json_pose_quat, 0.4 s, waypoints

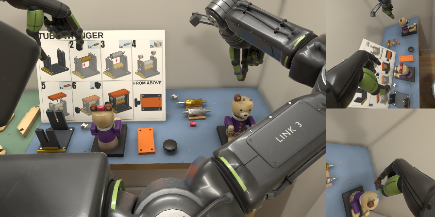R 478 -454 197, -16 -14 -98, 66 -75 0, 0, tips 15 36 124, 16 57 126, 7 45 63, -10 42 56, -22 42 51. L 390 1 321, 0 0 -100, -57 82 0, 43, tips 15 -7 124, 15 -86 125, 6 -43 74, -10 -41 65, -21 -39 60. Camera -109 -205 546, 78 -3 -62, -4 -100 0
{"right": {"position": [0.478, -0.454, 0.197], "rotation": [0.037, 0.930, 0.353, -0.098], "gripper": 0.000, "thumb": [0.015, 0.036, 0.124], "index": [0.016, 0.057, 0.126], "middle": [0.007, 0.045, 0.063], "ring": [-0.010, 0.042, 0.056], "little": [-0.022, 0.042, 0.051]}, "left": {"position": [0.390, 0.001, 0.321], "rotation": [0.001, -0.299, 0.954, -0.002], "gripper": 0.043, "thumb": [0.015, -0.007, 0.124], "index": [0.015, -0.086, 0.125], "middle": [0.006, -0.043, 0.074], "ring": [-0.010, -0.041, 0.065], "little": [-0.021, -0.039, 0.060]}}

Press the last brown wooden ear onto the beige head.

{"right": {"position": [0.466, -0.460, 0.199], "rotation": [0.046, 0.891, 0.443, -0.094], "thumb": [0.017, 0.051, 0.119], "index": [0.018, 0.042, 0.121], "middle": [0.006, 0.045, 0.063], "ring": [-0.010, 0.043, 0.056], "little": [-0.021, 0.041, 0.052]}, "left": {"rotation": [0.002, -0.296, 0.955, -0.001], "gripper": 0.044, "index": [0.015, -0.087, 0.125], "middle": [0.006, -0.044, 0.074], "little": [-0.021, -0.039, 0.059]}}
